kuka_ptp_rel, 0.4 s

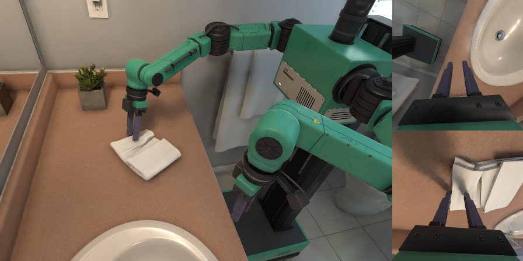R joints 84 18 -100 52 99 -61 7, 633 -109 31, 17 24 -96, -44 89 14, 32. L joints 81 77 -74 121 92 -97 -16, 418 302 150, 0 0 -100, 87 50 0, 24. Torso joints 748. Camera 634 531 625, -26 -70 -66, -96 25 11

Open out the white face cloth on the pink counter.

R: PTP_REL {A1 -2.44, A2 -2.64, A3 0.78, A4 -5.31, A5 -0.03, A6 0.74, A7 -2.86}
L: PTP_REL {A1 -0.02, A2 -0.34, A3 -0.06, A4 -0.40, A5 -0.08, A6 -0.05, A7 -0.07}
